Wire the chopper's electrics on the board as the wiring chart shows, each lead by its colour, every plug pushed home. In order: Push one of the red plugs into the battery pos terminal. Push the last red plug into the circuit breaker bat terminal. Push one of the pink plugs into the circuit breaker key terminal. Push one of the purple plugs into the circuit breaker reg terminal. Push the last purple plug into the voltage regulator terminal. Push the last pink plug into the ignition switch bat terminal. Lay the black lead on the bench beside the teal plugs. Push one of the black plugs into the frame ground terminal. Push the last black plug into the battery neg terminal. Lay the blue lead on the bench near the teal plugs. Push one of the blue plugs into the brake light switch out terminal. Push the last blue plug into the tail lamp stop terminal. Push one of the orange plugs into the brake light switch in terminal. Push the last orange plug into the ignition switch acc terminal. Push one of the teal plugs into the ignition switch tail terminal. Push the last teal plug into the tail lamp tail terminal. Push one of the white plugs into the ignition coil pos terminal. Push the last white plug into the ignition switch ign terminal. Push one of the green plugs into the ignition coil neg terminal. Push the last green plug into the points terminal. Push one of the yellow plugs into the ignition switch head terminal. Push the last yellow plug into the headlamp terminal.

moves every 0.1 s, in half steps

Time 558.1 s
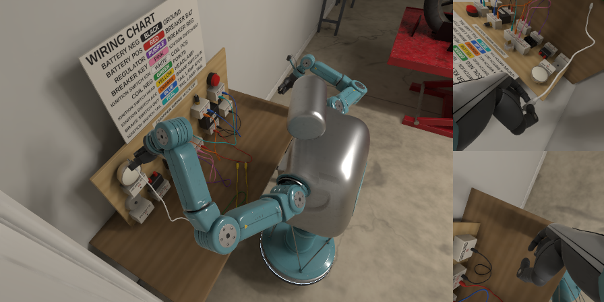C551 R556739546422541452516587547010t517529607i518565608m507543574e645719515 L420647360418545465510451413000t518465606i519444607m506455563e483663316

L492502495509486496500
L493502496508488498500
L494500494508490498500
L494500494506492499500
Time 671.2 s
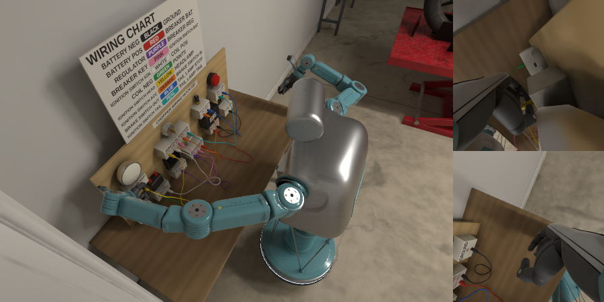C551 R556739546422541452516587547010t517529607i518565608m507543574e645720515 L404723387524531592502405532000t516464606i519444608m506455563e465687336

L489502507t505480488
L486502508
L486502508
L489502507
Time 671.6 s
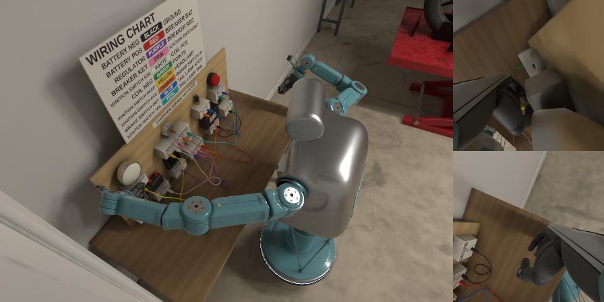C551 R556739546422541452516587547010t517529607i518565608m507543574e645720515 L403723388524531592501405532000t515464606i519444608m506455563e464688340

L489502510
hold
Lt505480487
hold
L493502507t506482489i504518487
L497502505t505484491i503516489
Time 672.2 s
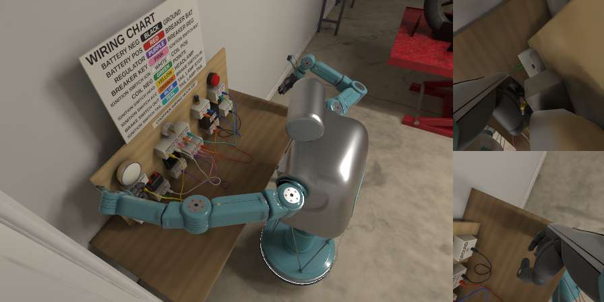C551 R556739546422541452516587547010t517529607i518565608m507543574e645720515 L402723388524531592501405532000t514464606i519444608m506455563e463688341

L502502501t505486492i503515490
L507502500t505487493i503514491
L510500499t504488494i502513493
Lt503488494i502512493
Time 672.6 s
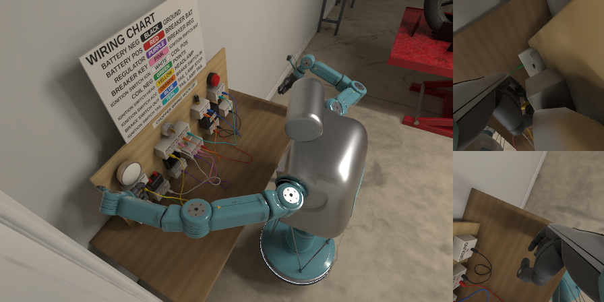C551 R556739546422541452517587547010t517529607i518565608m507543574e645720515 L403723388523531592502405532000t516464606i519444608m506455563e464687337

Li502511493
L504500500t502489494
hold
Li502511494
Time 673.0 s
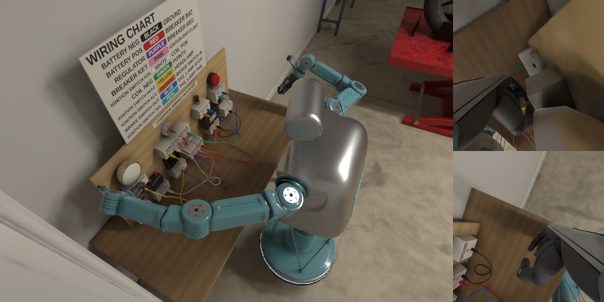C551 R555739546423541452517587547010t517529607i518565608m507543574e645720515 L403723388523531592502405532000t517465606i519444608m506455563e465687336

L501498498500500500500t501489495
hold
L503500499
hold
